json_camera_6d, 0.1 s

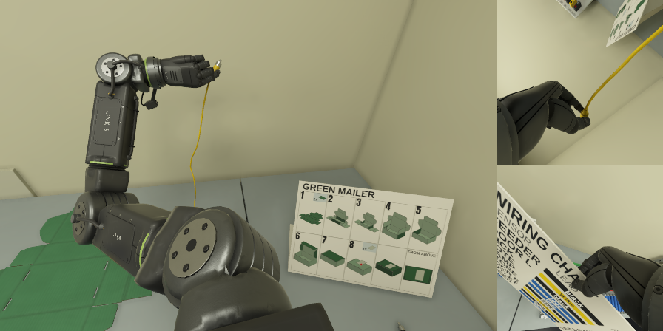R 389 570 -498, -18 74 65, 93 35 -14, 0, tips 12 34 104, 18 43 105, 4 43 104, -10 42 102, -23 42 91. L -86 -227 531, 64 -47 61, -77 -38 51, 2, tips 13 -29 104, 13 -50 105, 5 -38 53, -9 -35 47, -18 -35 43. Base. Head 77 37. Camera 1557, 0 -80 -60
{"right": {"position": [0.389, 0.570, -0.498], "rotation": [0.331, -0.577, 0.747, 0.927, 0.348, -0.142], "gripper": 0.000, "thumb": [0.012, 0.034, 0.104], "index": [0.018, 0.043, 0.105], "middle": [0.004, 0.043, 0.104], "ring": [-0.010, 0.042, 0.102], "little": [-0.023, 0.042, 0.091]}, "left": {"position": [-0.086, -0.227, 0.531], "rotation": [0.010, 0.795, 0.607, -0.770, -0.381, 0.512], "gripper": 0.002, "thumb": [0.013, -0.029, 0.104], "index": [0.013, -0.050, 0.105], "middle": [0.005, -0.038, 0.053], "ring": [-0.009, -0.035, 0.047], "little": [-0.018, -0.035, 0.043]}, "base": [0.000, 0.000, 0.000], "head": [1.350, 0.650]}

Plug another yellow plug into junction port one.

{"right": {"position": [0.389, 0.569, -0.498], "rotation": [0.331, -0.576, 0.747, 0.927, 0.348, -0.142], "gripper": 0.000, "thumb": [0.016, 0.065, 0.085], "index": [0.015, 0.022, 0.093], "middle": [0.004, 0.037, 0.101], "ring": [-0.010, 0.038, 0.100], "little": [-0.023, 0.042, 0.091]}, "left": {"position": [-0.086, -0.230, 0.529], "rotation": [0.016, 0.790, 0.613, -0.767, -0.384, 0.514], "gripper": 0.000, "thumb": [0.014, -0.042, 0.100], "index": [0.015, -0.038, 0.101], "middle": [0.005, -0.038, 0.053], "ring": [-0.009, -0.035, 0.047], "little": [-0.018, -0.034, 0.044]}, "base": [0.000, 0.000, 0.000], "head": [1.348, 0.651]}
